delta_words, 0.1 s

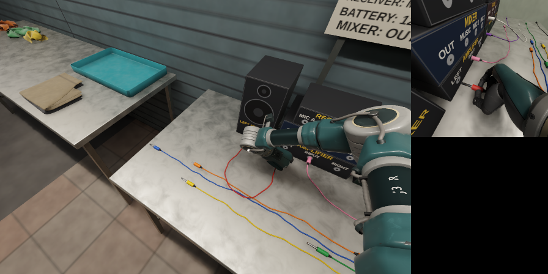R 304 626 446, 28 86 43, 84 0 -54, 2, tips 19 33 107, 18 56 109, 7 45 63, -10 43 56, -22 42 51. Base. Camera 653, 0 74 67, 100 0 0

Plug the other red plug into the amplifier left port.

R right 3 down 2 away 1 tipaway 0 close 2t501516491i504484489m500500500r500500500l501499501 B500500500
